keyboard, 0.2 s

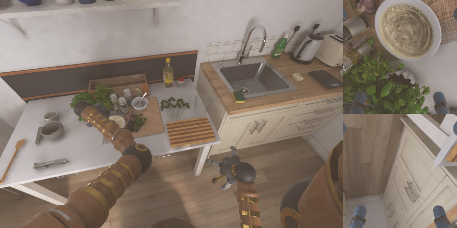R 314 864 348, 12 89 44, 30 -45 84, 195, tips 0 -110 179, 109 0 179, 0 109 179, -109 0 179. L -433 827 658, -1 88 47, 37 44 -82, 195, tips 0 110 179, 110 0 179, 0 -110 179, -110 0 179. Camera 973, 0 76 65, 100 0 0

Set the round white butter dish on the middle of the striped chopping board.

R> f19
